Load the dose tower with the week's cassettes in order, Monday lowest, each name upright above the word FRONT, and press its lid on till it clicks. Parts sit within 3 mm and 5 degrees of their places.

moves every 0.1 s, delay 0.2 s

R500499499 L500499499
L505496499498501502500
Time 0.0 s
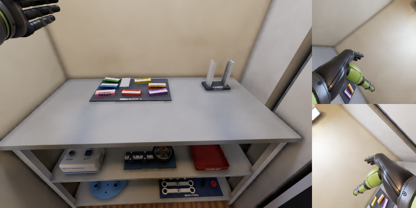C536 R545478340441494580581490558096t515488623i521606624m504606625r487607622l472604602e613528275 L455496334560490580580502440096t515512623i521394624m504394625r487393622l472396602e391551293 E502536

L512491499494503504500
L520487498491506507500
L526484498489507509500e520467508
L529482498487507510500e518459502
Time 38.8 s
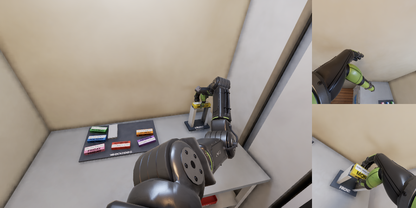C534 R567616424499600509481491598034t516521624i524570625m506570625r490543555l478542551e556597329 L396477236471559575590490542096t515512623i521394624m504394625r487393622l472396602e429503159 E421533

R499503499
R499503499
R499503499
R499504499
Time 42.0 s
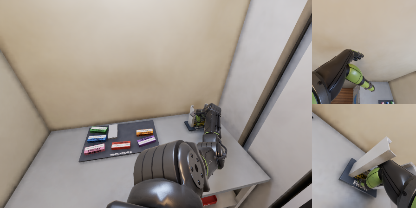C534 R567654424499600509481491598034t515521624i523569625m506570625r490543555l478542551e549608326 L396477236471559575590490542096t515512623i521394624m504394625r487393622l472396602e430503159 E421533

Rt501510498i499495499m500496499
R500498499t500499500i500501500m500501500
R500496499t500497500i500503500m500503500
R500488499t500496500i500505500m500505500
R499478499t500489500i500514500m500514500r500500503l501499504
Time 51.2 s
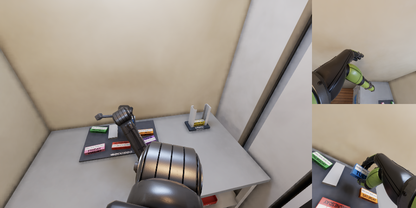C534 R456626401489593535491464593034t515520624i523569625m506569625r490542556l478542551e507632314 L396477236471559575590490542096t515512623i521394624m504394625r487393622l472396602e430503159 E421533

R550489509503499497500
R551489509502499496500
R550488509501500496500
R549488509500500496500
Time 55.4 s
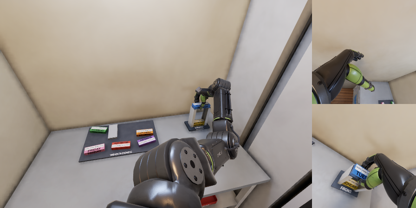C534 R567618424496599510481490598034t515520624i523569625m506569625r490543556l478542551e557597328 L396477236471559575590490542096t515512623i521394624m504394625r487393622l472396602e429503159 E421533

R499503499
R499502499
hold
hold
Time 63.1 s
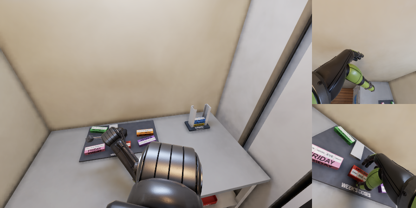C534 R447654379499599512489488599059t515510624i524584626m506583625r490540566l478539559e505636302 L396477237471559575590490542096t515512623i521394624m504394625r487393622l472396602e430503160 E421533

R500501499
hold
hold
hold
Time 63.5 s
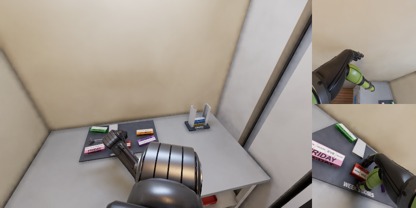C534 R447656379499599512489488599058t514510624i524584626m506583625r490540566l478539559e506636303 L396477237471559575590490542096t515512623i521394624m504394625r487393622l472396602e430503160 E421533

hold
Rt501505500i500495500m500495500
hold
Rt500505500i500495500m500495500
Rt500504500i500495500m500495500
Rt500504500i500494500m500495500
Rt500504500i500494500m500495500
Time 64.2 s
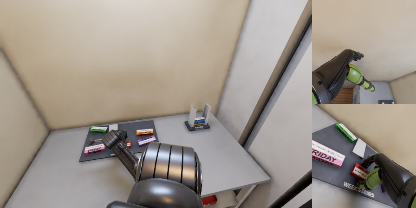C534 R447656379499599512489488599048t515514624i524578626m506578625r490540566l478539559e506636303 L396477237471559575590490542096t515512623i521394624m504394625r487393622l472396602e430503160 E421533

Rt500504500i500494500m500495500
Rt500504500i500494500m500495500
Rt500499500i500499500m500495500
Rt500508499i499496499m500497499
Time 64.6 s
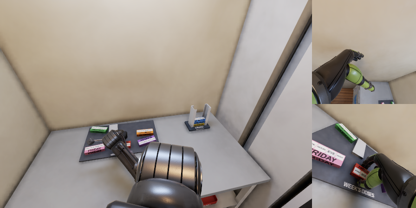C534 R447656379499599512489488599039t515518624i524572626m506572625r490540566l478539559e506636302 L396477237471559575590490542096t515512623i521394624m504394625r487393622l472396602e430503160 E421533

Rt502523495i499489497m500491496r500500497l501500498
Rt503537489i498483495m500486494
R501493499t504538487i498481494m500484493r500500497l501500497
R501484499t504539486i497479494m499482493r500500497
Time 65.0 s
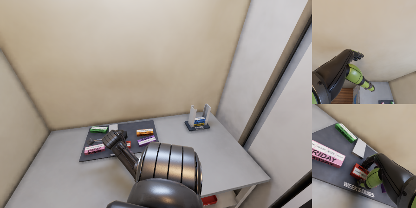C534 R447656379499599512489488599035t515520624i524569625m506570625r490540564l479539558e506636302 L396477237471559575590490542096t515512623i521394624m504394625r487393622l472396602e430503160 E421533

R502477501501504501500t504538486r500500497l500500498
R504475503500511500500r500500497l500500498
R506479506500518500500i498479493r500500497l500501498
R508487510500524500500
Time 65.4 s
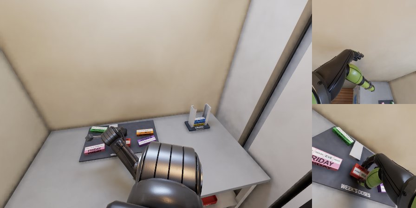C534 R447650380499599512494488599034t515521624i523569626m506570625r490540561l479540555e504635304 L396477237471559575590490542096t515512623i521394624m504394625r487393622l472396602e430503160 E421533

R509494511500527500500r500501498l500501498
R509497510500528500500e474493507
R510498510500528499500
R510499512500528499500r500501499l500501498
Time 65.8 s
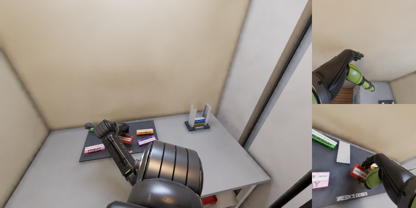C534 R451645384503599511530488595034t515521624i524569626m506569625r490540558l479541553e493634306 L396477237471559575590490542096t515512623i521394624m504394625r487393622l472396602e430503160 E421533

R510501512500527500500
R511503512501527500500e472487508
R509509509501523499500r499501499e474488503
R504518504500515500500
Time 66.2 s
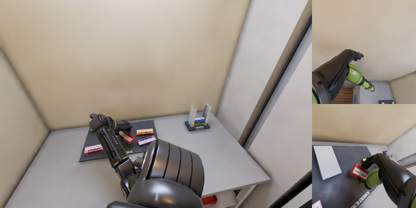C534 R456647390508599509570488570034t515521624i524569626m506569625r490541557l478542551e479628311 L396477237471559575590490542096t515512623i521394624m504394625r487393622l472396602e430503160 E421533

R502521500500507500500
R502518499
R501511499
R500503499500500500500
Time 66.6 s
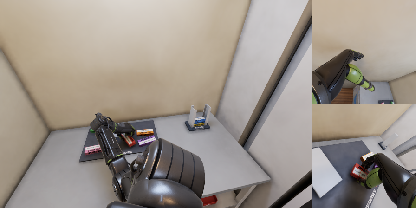C534 R457655392510599507580488559034t515521624i524569626m506569625r490542556l478542551e475626310 L396477236471559575590490542096t515512623i521394624m504394625r487393622l472396602e431503159 E421533

R500499499
hold
hold
R501498499t502520495i499489497m500491497
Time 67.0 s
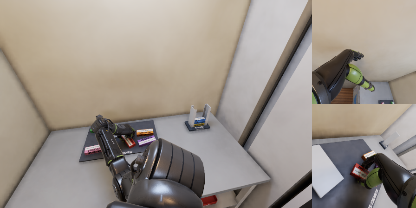C534 R457656392510599507580488559034t515520624i524569626m506570625r490542556l478542551e475626310 L396477237471559575590490542096t515512623i521394624m504394625r487393622l472396602e430503159 E421533

Rt501500500i500499500m500499500
R501497499t500498500i500502500m500502500
R501495499t500497500i500504500m500504500
R500488499t500493500i500511500m500511500r500499502l500499501
R500481498500499500500t500490500i500514500m500513500r501497503l501498505
R501480498500493500500t500494500i500509500m500508500r500499506l500499504
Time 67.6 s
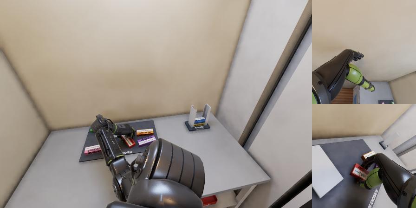C534 R457655392510599507580488559041t515517625i524573626m506573625r490542556l478542551e475626311 L396477237471559575590490542096t515512623i521394624m504394625r487393622l472396602e430503159 E421533

R501483498500485500500r500500504l501498504
R501488498500478500500t500501500r500499503l500499504
R502492499500474500500r500500502l501499504
R502493498500472500500r500500502
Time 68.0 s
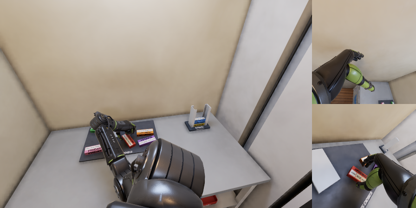C534 R457648391509599508572488568059t515509625i524584626m506583625r490540562l478540555e477627310 L396477237471559575590490542096t515512623i521394624m504394625r487393622l472396602e431503159 E421533

R502494498500472501500r500500502
R502494498500471501500r500500502e532508499
R502494498501471500500e534506502
R502494498501472500500e532504502
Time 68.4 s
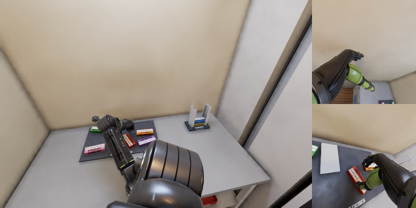C534 R457646391504599511533488593058t515510625i524584626m506583625r490540565l479539559e492633307 L396477237471559575590490542096t515512623i521394624m504394625r487393622l472396602e430503160 E421533

R502495498500472501500e532501504
R503495498500472501500
R503495497500472500500
R503496497500472500500
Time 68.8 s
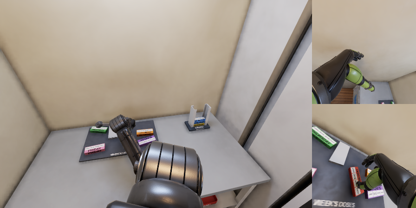C534 R457644391500599512496488599058t515510625i524584626m506583625r490540566l479539559e503634308 L396477237471559575590490542096t515512623i521394624m504394625r487393622l472396602e430503160 E421533

R503496497500472501500
R503496497500472501500
R503497496499472500500
R504497496499472500500
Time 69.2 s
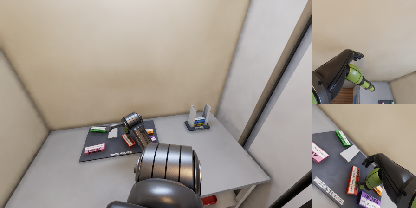C534 R458642390494599511450487586058t515510625i524584626m506583625r490540566l479539559e520630313 L396477237471559575590490542096t515512623i521394624m504394625r487393622l472396602e430503160 E421533

R503498496500471501500
R503499496500472501500
R504499496499472501500
R504499496499472500500e507486517
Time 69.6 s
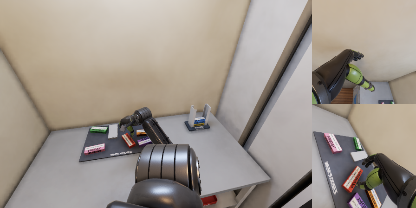C534 R459642388491599508421488560058t515510625i524584626m506583625r490540566l479539559e528626318 L396477237471559575590490542096t515512623i521394624m504394625r487393622l472396602e430503159 E421533

R503499497500471500500e502487518
R503500496500472500500
R503500496500472500500
R502501496500471500500
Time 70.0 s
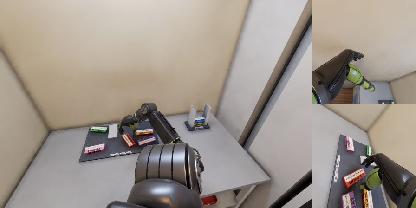C534 R460642387488599503403488522058t515510625i524584626m506583625r490540566l479539559e531620326 L396477236471559575590490542096t515512623i521394624m504394625r487393622l472396602e430503159 E421533

R502501496500471500500
R503502497500472500500
R502503498500473500500
R501503498500477500500
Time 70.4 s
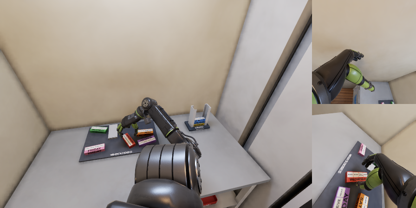C534 R461643385488599498403488478058t515510625i524584626m506583625r490540566l479539559e530613335 L396477236471559575590490542096t515512623i521394624m504394625r487393622l472396602e430503159 E421533

R501503499500481500500
R501504499500488500500
R501504499500494500500
hold
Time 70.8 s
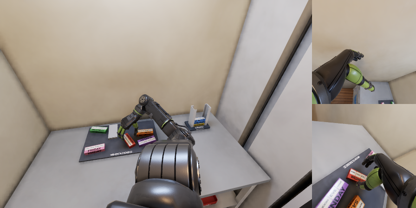C534 R462645385490599493418488444058t515510625i524584626m506583625r490540566l479539559e524606343 L396477236471559575590490542096t515512623i521394624m504394625r487393622l472396602e430503159 E421533

R500499499500499500500
hold
hold
hold
